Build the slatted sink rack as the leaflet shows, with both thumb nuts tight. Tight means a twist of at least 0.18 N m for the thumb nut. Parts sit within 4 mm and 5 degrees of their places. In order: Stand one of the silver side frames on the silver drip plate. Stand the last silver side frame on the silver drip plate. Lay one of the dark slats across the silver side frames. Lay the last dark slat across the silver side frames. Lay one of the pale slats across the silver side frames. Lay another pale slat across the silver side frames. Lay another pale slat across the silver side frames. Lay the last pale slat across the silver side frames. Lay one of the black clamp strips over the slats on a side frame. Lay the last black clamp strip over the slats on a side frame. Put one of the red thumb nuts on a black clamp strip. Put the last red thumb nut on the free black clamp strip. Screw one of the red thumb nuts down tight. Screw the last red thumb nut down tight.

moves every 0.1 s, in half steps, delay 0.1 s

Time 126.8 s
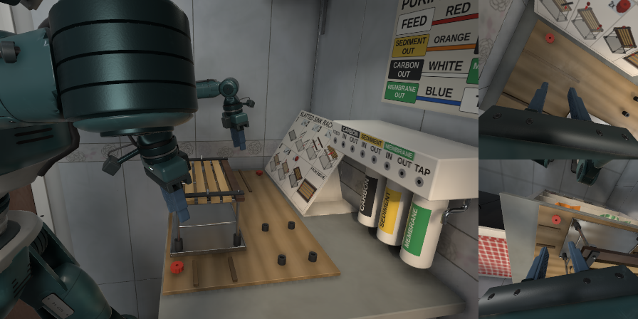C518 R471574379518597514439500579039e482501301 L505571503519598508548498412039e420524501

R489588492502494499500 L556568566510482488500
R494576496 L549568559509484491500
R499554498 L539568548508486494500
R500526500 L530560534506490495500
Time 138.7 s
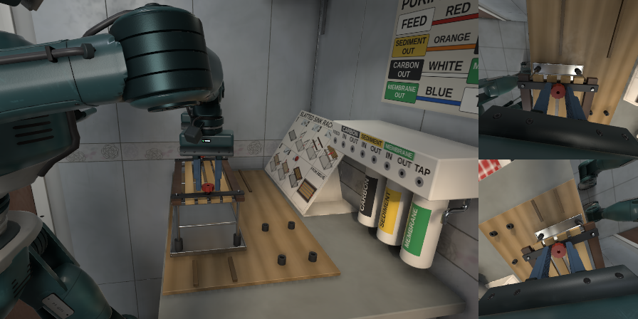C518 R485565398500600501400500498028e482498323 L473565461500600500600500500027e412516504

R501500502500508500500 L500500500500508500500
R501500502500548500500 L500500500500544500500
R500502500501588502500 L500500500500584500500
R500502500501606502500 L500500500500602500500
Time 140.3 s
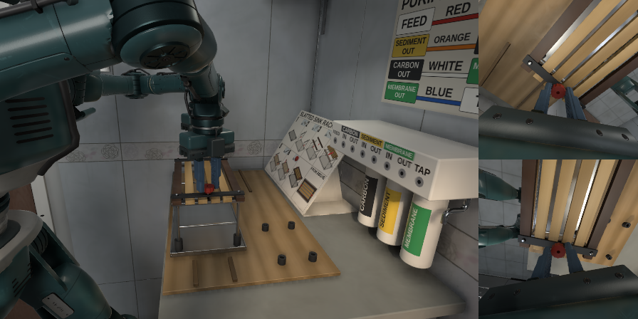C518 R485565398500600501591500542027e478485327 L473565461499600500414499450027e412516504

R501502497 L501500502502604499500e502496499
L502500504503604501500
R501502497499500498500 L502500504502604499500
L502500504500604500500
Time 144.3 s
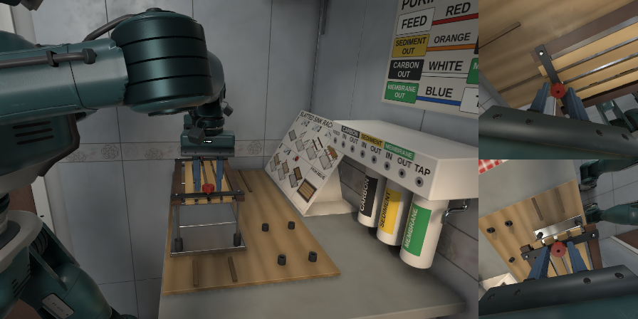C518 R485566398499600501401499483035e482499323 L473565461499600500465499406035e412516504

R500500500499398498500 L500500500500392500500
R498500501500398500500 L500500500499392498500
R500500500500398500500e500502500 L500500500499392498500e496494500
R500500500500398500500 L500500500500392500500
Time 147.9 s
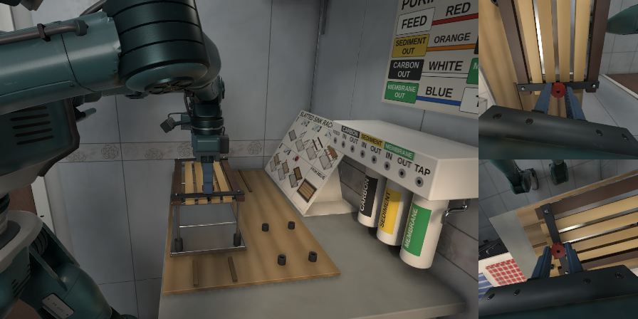C518 R485566398500600502507499600027e481492324 L473565461499600500405499530026e412516504

R502502499498602501500 L500500500500608500500e500496500
R502502499498604501500 L500500500500608500500
R502502499500604500500 L500500500500610500500
R502502499500602500500 L500500500500610500500
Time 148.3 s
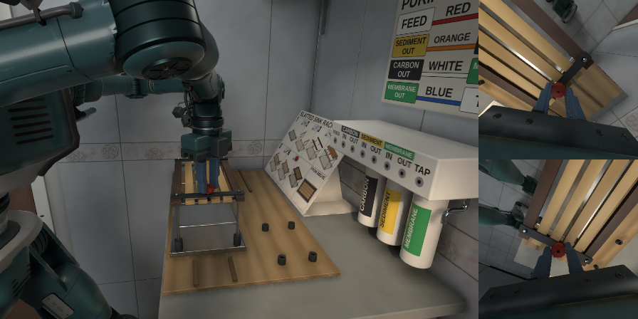C518 R485566398500600501569499572027e480490325 L473565461500600500448500586026e412516504

R500502500498594501500 L500500500500608500500
R500502500500560500500 L500500500500608500500
L500500500500602500500e502496499
L500500500500562500500
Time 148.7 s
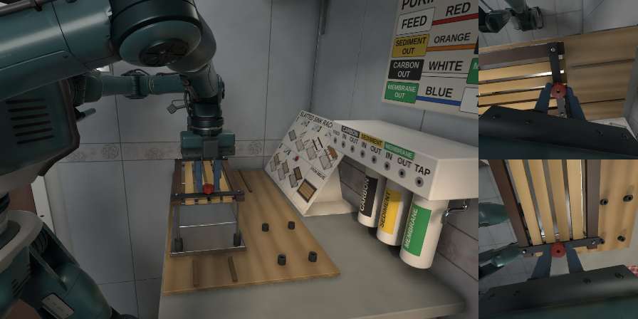C518 R485566398500600501597500525027e479486326 L473565461500600500536500593026e411516504

L500500500500522500500
hold
hold
R500502500500500500514 L500500500500498500514
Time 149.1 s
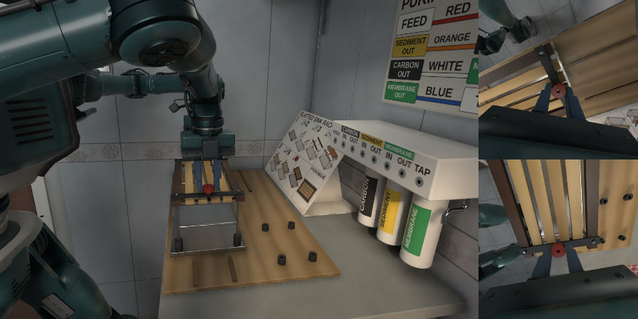C518 R485566398500600501597500525027e479486326 L473565461500600500545500589026e411516504

R500502500500500500508 L500500500500500500509
hold
hold
R500500500500492500500 L501500502500492500500
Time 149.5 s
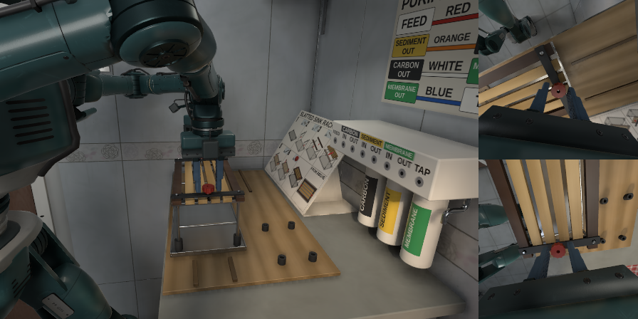C518 R485566398500600501597500525035e479487326 L473565461500600500545500589035e411516504

R500500500499456498500 L501500502500452500500
R500500500499416498500 L500500500500412500500
R500500500500400500500 L499500498500396500500
R502500499500398500500e505512496 L499502498500392500500
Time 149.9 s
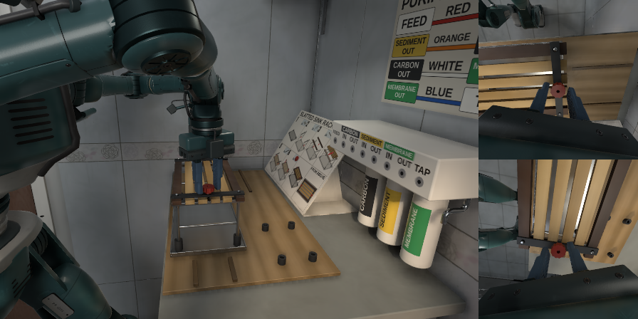C518 R485566398500600501578499563035e479488326 L473565461500600500502500600035e411516504

R500500500499398498500 L500500500500392500500
R501498502499396498500 L500500500500392500500e501492502
R500500500499396498500 L500500500500392500500
R500500500500398500500 L501500502500390500500
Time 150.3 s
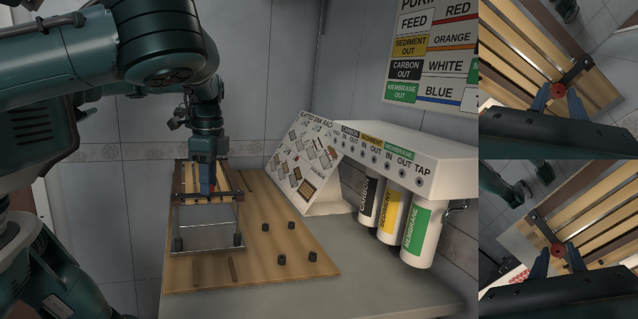C518 R485566398501600501501499600035e481493324 L473565461499600500421500561035e412515504

R500500500500398500500 L500500500500390500500
R500500500499398498500 L500500500500392500500
R500500500499396498500 L500500500500392500500
R500500500499396498500e503508496 L500500500500390500500
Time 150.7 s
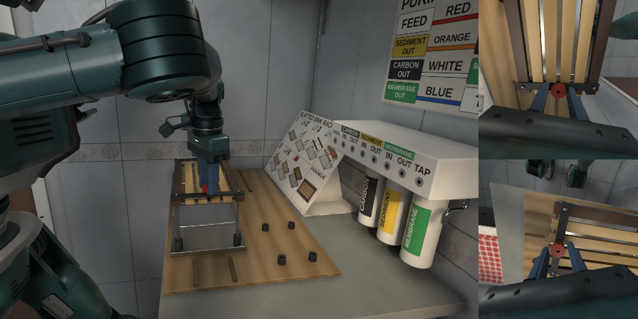C518 R485566398501600501430500571035e482496323 L473565461499600500402499483035e412516504

R500500500500398500500 L500500500499392498500
R500500500500398500500 L500500500499392498500
R500500500499396498500 L500500500498390501500
R501500502499396498500 L500500500498390501500
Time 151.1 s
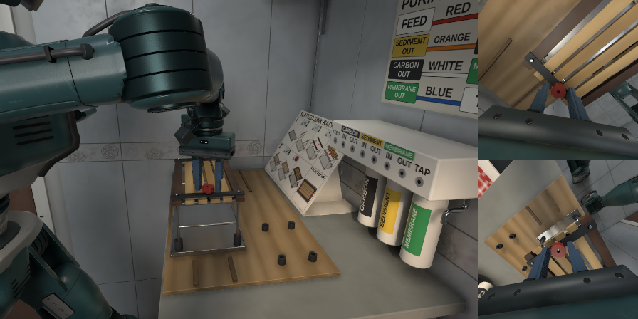C518 R485566398500600502400500500035e482499323 L473565461500600499447499415035e411516505

R501500502500398500500 L500500500500392500500
R500500500500398500500 L500500500500392500500e502496499
R499500498500398500500 L500500500500392500500
R498500501499396498500 L500500500500392500500
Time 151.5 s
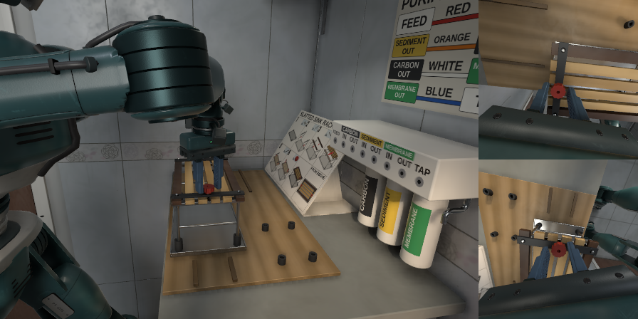C518 R485566398500600502422501437035e483501323 L473565461500600499516499401035e411516505

R500500500499396498500 L500502500499392498500
R500500500499398498500e500502500 L500500500499392498500
R500500500500398500500 L500500500498392501500
R500500500500404500500 L500500500498390501500e504496498
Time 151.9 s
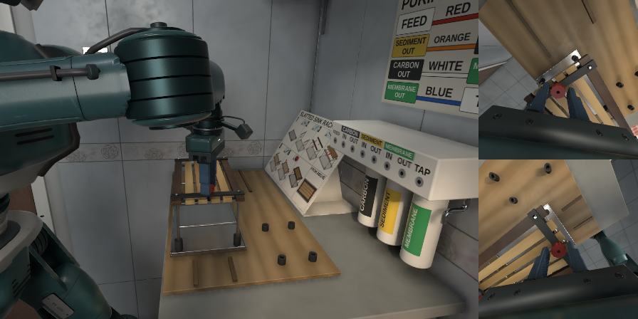C518 R485566398500600502500502400035e483502322 L473566461500600499589499454035e411516505

R500500500500440500500 L500500500500390500500
L500500500500400500500
L500500500500438500500
L500500500
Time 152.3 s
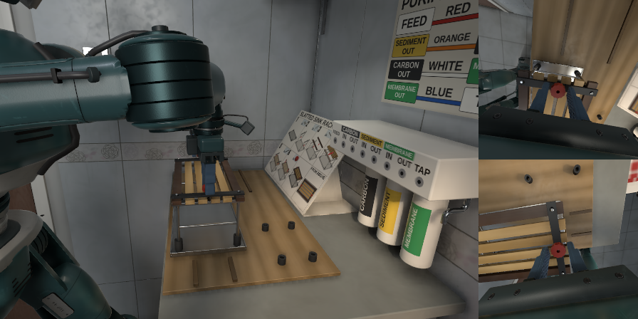C518 R485566398499600502526502403035e483503322 L473566461500600500598500520035e411516504

hold
L500500500500500500500
hold
R500500500500500500465 L500500500500500500465
hold
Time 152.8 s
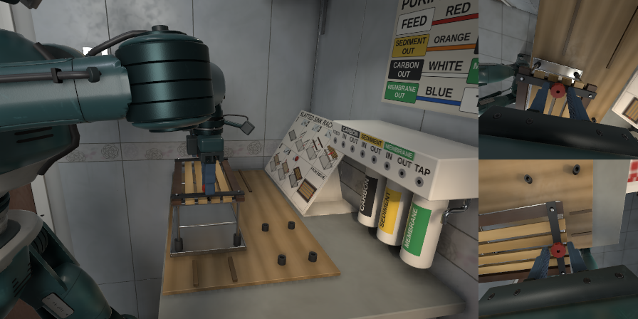C518 R485566398499600501526502403035e483503322 L473566461500600500598500522035e411516504

hold
hold
R500500500500506500500 L500500500500508500500
R500502500500542500500 L500500500500546500500
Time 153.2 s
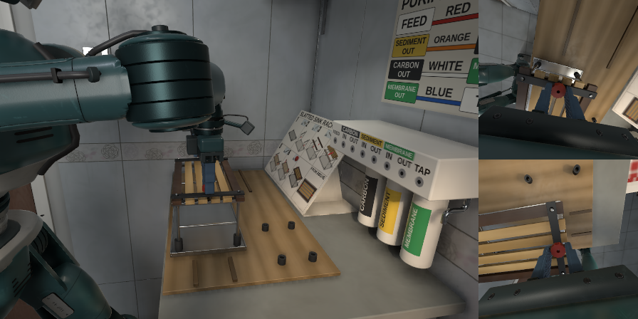C518 R485566398499600502526502403027e483503322 L473566461500600500598500522025e411516504

R500502500498582501500 L500500500500586500500
R500502500498600501500 L501500502500604500500
R500502500498604501500 L501500502500608500500e502496499
R500502500501604502500 L500500500501610502500
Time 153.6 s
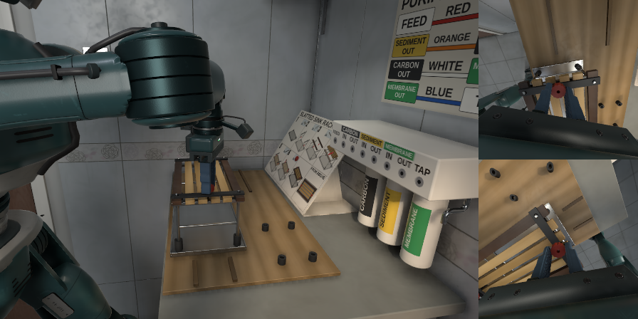C518 R485566398500600501465501406027e483502323 L473566461500600499591500458025e411516505

R500502500501602502500 L500500500503610501500
R500502500499602503500 L500500500503608501500
R500502500499602503500e497486504 L501500502501608502500
R500502500499604503500 L501500502501608502500e503492501
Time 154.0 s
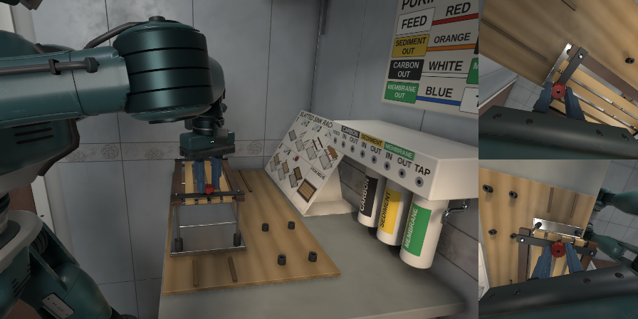C518 R485566398499600501409500458027e482499323 L473566461500600499530499405025e411516505

R500502500499604503500 L500500500503608501500
R500502500499602503500 L500500500502610499500
R500502500499602503500 L501500502503610501500
R500502500501604502500 L501500502503608501500
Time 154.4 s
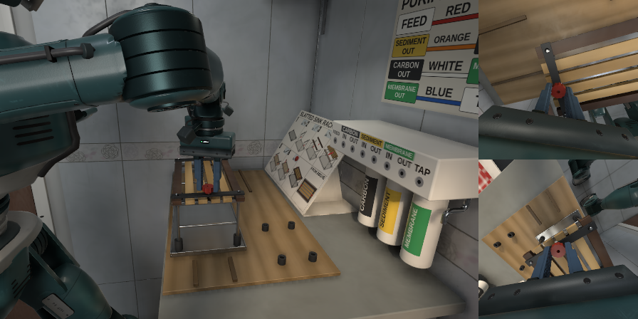C518 R485566398499600501406499535027e482497324 L473566461500600499450499413025e411515505

R500502500501604502500 L501500502502608499500
R500502500499604503500 L501500502502608499500
R500502500499602503500 L501500502502608499500
R500502500501602502500 L500500500502610499500
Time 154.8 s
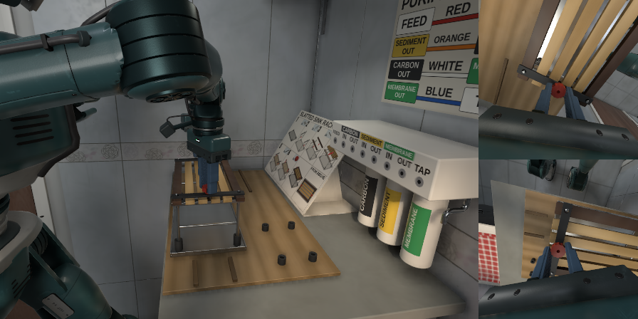C518 R485566398499600501450498587027e481495324 L473566461499600499405499468025e411516505

R500502500501604502500e495480503 L500500500502610499500
R500502500501604502500 L500500500502608499500
R500502500501602502500 L501500502502608499500e500496500
R500502500499602503500 L503500501502608499500
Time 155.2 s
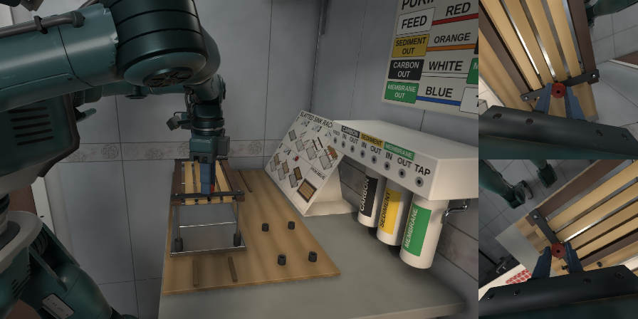C518 R485566398499600502535498593027e480490324 L472566461499600500418499557025e412516504

R501504502499604503500 L503500501502608499500
R500504500498604501500 L500500500500610500500
R500504500500596500500 L500500500500610500500
R500504500501558502500 L500500500500608500500e496496502
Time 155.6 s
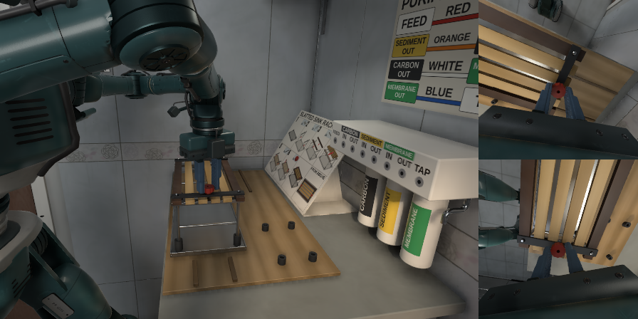C518 R485566398500600502587499549027e479487326 L473566461499600500477500597025e412516504

R500504500501520502500 L500500500500602500500
L500500500500564500500
hold
hold
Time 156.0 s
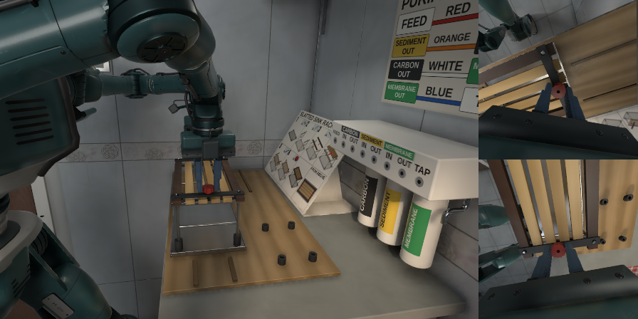C518 R485566398500600502597500525027e478485326 L473566461500600500544500590025e411516504

hold
R500500500500500500500
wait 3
R500500500500500500515 L500500500500500500514
R500500500500500500508 L500500500500500500510
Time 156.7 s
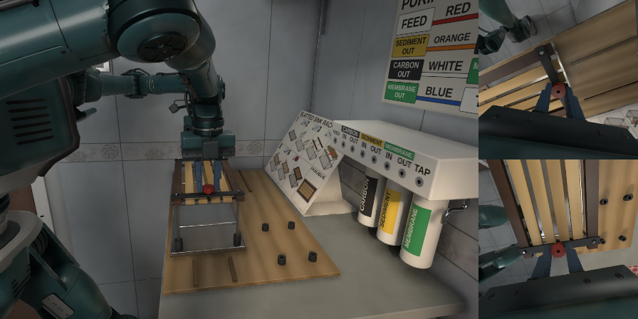C518 R485566398500600502597500525027e478485326 L473566461500600500544500590025e411516505

hold
hold
R500500500500482500500 L500500500500484500500
R500502500500442500500 L500500500500440500500
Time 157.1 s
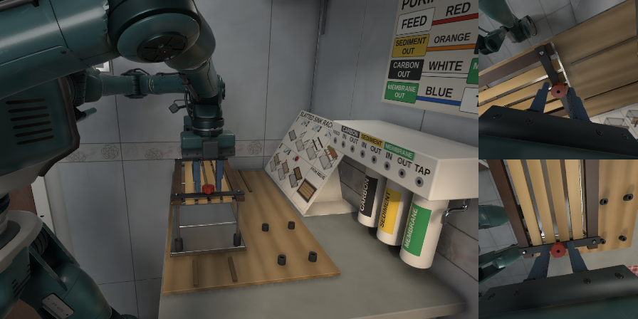C518 R485566398500600502596500526035e478486326 L473566461500600500543500590035e411516505

R500502500499410498500 L500500500500406500500
R500502500501398497500 L500500500499394498500
R500500500501398497500 L500500500499392498500
R500500500499398498500 L500500500500390500500
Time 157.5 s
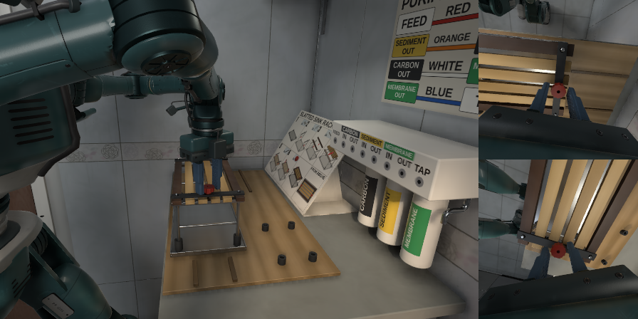C518 R485566398500600502559498580035e480490325 L473566461500600500475500597035e411516505

R500500500499396498500 L500500500500392500500
R500500500501396497500 L500500500500392500500e501492502
R500500500501396497500 L500500500500392500500
R502500499499398498500e504510498 L500500500499392498500
